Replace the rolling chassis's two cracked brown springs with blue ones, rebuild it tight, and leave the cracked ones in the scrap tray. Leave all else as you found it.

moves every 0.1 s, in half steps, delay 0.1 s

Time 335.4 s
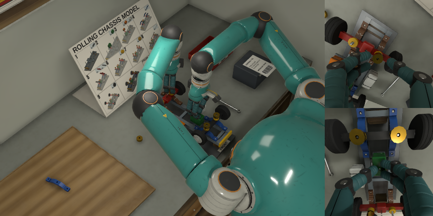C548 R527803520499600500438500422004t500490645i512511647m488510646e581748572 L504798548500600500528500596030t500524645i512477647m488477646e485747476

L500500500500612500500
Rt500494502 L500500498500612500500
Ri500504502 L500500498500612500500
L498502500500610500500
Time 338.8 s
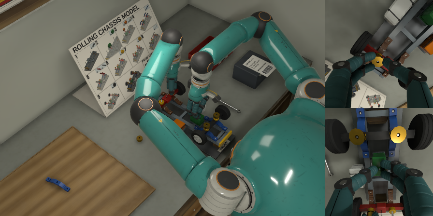C548 R527803520499600500438500422004t500489645i512511646m488510646e581748572 L504802547500600500496500400012t500515645i512486646m488486646e483754476

L498502502500466500500
L498502502500438500500
L498502502500410500500e500490498
Rm500500501 L498500502500394500500t500479489i500516493m500516493
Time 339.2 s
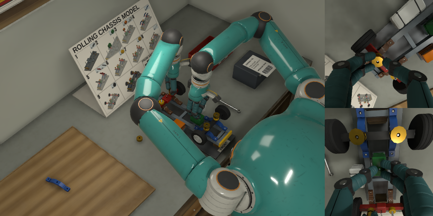C548 R527803520499600500438500422004t500489645i512511646m488510646e581748572 L504802547500600500521500402012t500515644i512486646m488485646e483754476

L498500502500388500500t500476488i500518492m500519492
L498502504500386500500t500474486i500521491m500521491
L498502504500386500500t500473485i500522490m500522490
L498500504500388500500i500521490
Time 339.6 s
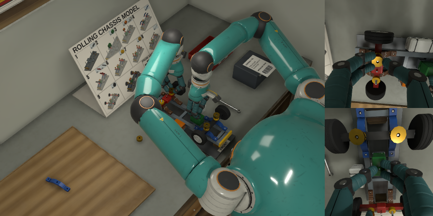C548 R526803520499600500438500421004t500489645i512511646m488510646e581748572 L504802547500600500585500448011t500515644i512487646m488486646e483752476

Ri500504503 L498500504500388500500
Rt500495503 L498500504500388500500
L496500504500388500500
L496500504500388500500
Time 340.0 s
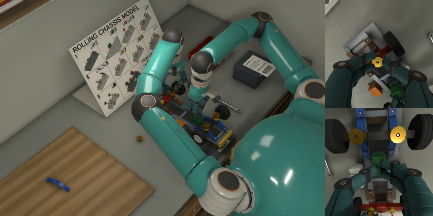C548 R526803520499600500438499421004t500489645i512510647m488510647e581748572 L504801548500600500596500529011t500514644i512487646m488485646e484751477

L496502502500386500500
Ri500504502m500501500 L496502502500388500500
L496502502500390500500
L496502502500388500500
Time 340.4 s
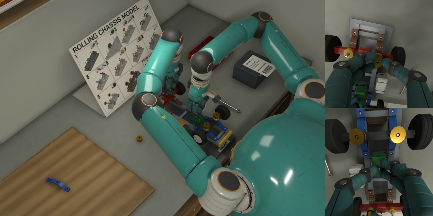C548 R526803520499600500438499422004t500489646i512510647m488510647e581748572 L504801548500600500543500590011t500514644i512487646m488485646e485750477

L498502502500386500500m500523489
L498502500500388500500
L498502500500388500500
L498502500500388500500
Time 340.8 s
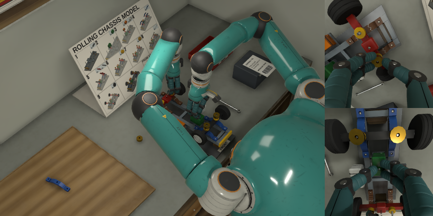C548 R526803520499600500438500422004t500489646i512510647m488510647e581748572 L503801548500600500461500592011t500514644i512487646m488485646e485748476

L498502500500388500500e502486496
Rt500496502i500505502 L498502500500388498500e502484496
L498502500500386498500
L498502500500388500500
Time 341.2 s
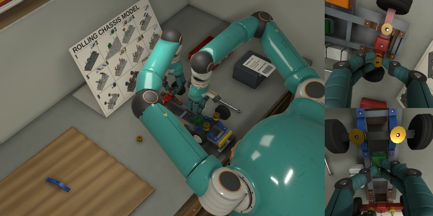C548 R526803520499600500438500422004t500489645i512510647m488510647e581748572 L503801548500600500406500533011t500514644i512487646m488485646e485745475

L498502500500388500500
L498502500500388500500
Ri500504502 L500502502500388500500
L498502502500400498500
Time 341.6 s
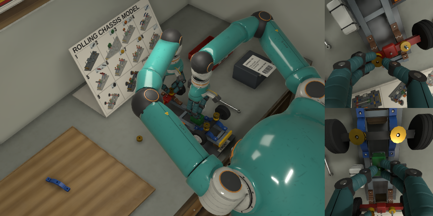C548 R526803520499600500438500422004t500489645i512510647m488510647e581748572 L503801547500600500412500452011t500514644i512487646m488485646e485743475

L498502502500422498500
L498502502500450500500
Rt500495502 L496502502500478500500
L496502502
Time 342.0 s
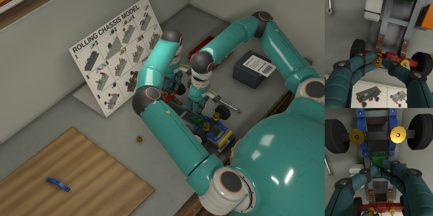C548 R526803520499600500438500422004t500489645i512510647m488510647e581748572 L504801547500600500453500412011t500514644i512487646m488485646e485741474

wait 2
Lt500486494i500510496m500512495
L496498502t500499500i500501500m500501500
L498492502500504500500t500501500i500499500m500499500
L498484502500510500500t500503500i500498500m500498500
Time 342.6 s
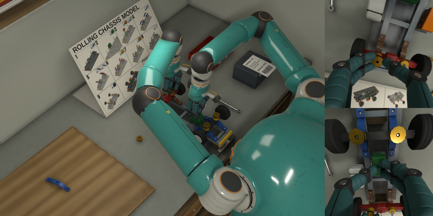C548 R526803520499600500438499422004t500489645i512510647m488510647e581748572 L504801547500600500455501411013t500515645i512486646m488484646e485741474

L496484502500528500500t500503499i500497499m500497499
L496492502500550500500t500505500i500493500m500495500
Ri500505502 L498498502498578500500t500505500i500493500m500495500
L498500502498600500500t500505501
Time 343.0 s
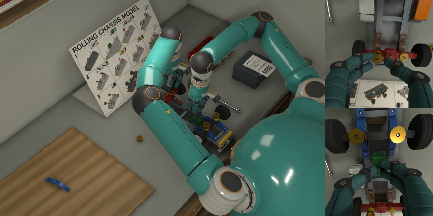C548 R526803520499600500438499422004t500489645i512510647m488510647e581748572 L503798547500600500432501426021t500519644i512482646m488480646e485741474

L498502504500610500500
L496502504500612500500t500502501m500499500
L498502504500610500500i500499501
L498502504500612500500
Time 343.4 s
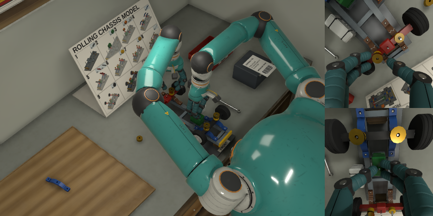C548 R526803520499600500438500422004t500489645i512510646m488510647e581748572 L503798547500600500400500499028t500523645i512478646m488478646e485743475

L500502504500612500500
L500502504500612500500
L502502504500610500500
L500502504500612500500
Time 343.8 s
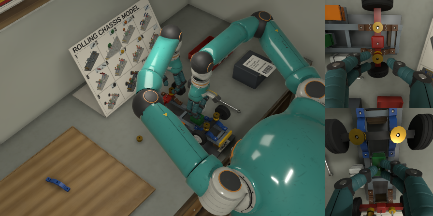C548 R526803520499600500438500422004t500489645i512510646m488510647e581748572 L503798548500600500432500573029t500524645i512477647m488478646e485745476

L500502502500612500500
L500502502500610500500
Rm500499500 L502500502500610500500
L502500502500612500500
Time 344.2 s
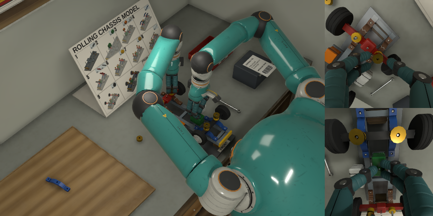C548 R526803520499600500438500422004t500489645i512510646m488510646e581748572 L504798548500600500508500600029t500524645i512477647m488478646e485747476

L500502502500612500500
L500502500500610500500
L500502500500612500500
L500502500500612500500
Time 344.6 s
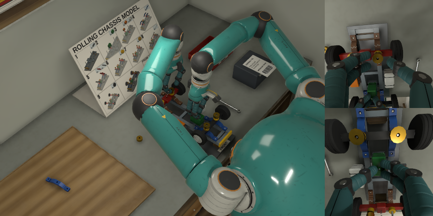C548 R526803520499600500438500421004t500489645i512510646m488510646e581748572 L504798548500600500579500561029t500524645i512477647m488478646e485749476

L500502500500610500500
L500502500500612500500
L498502500500612500500
L498502498500610500500
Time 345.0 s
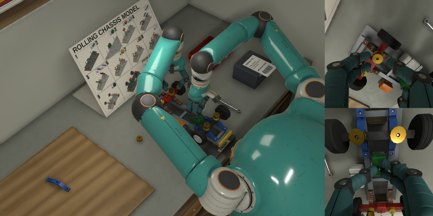C548 R526803520499600500438500421004t500489645i512510646m488510646e581748572 L504798548500600500598500482029t500524645i512477647m488478646e484750476

L498502498500610500500
L496504500500612500500
Rt500496503 L496506500500612500500
L496508500500608500500
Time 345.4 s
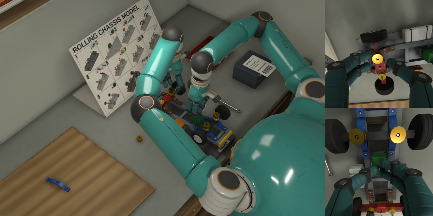C548 R526803520499600500438500421004t500489645i512510646m488510646e581748572 L504799547500600501553501415029t500524645i512477647m488478646e484751476

L498506502498588500500
L498506502498564500500
Rm500501500 L498510502500534500500
Rt500494502 L498514500
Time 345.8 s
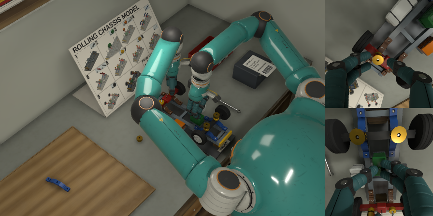C548 R527803520499600500438500422003t500490645i512511647m488510646e581748572 L504800547500600500498500400029t500524645i512477647m488478646e484753476

L498510500
Ri500503502 L498504502500500500500
Rt500494503 L498502502
hold
Lt500496500i500505499m500503500
Li500506499m500504500
